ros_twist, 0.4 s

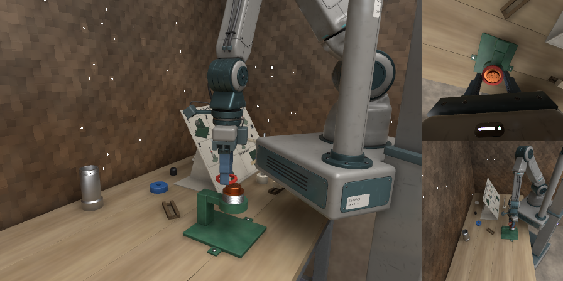R 88 332 156, 0 -1 -100, 87 -49 1, 49. Base. Camera -492 561 390, 92 -30 -24, -31 -95 0

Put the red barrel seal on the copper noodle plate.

twist: {linear: {x: -0.001, y: -0.001, z: -0.007}, angular: {x: 0.00, y: 0.01, z: 0.02}}
gripper: {position: 0.039}
cmd_vel: {linear: {x: 0.000, y: 0.000}, angular: {z: 0.000}}
